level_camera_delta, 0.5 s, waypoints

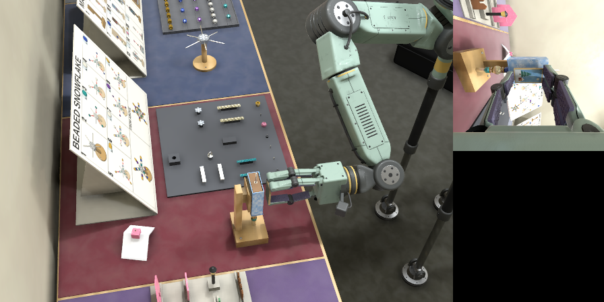R 102 977 739, -99 0 -17, 0 -100 0, 54. Base. Camera 1110, 0 75 66, 100 0 0

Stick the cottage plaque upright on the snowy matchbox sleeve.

R484499498500500500496
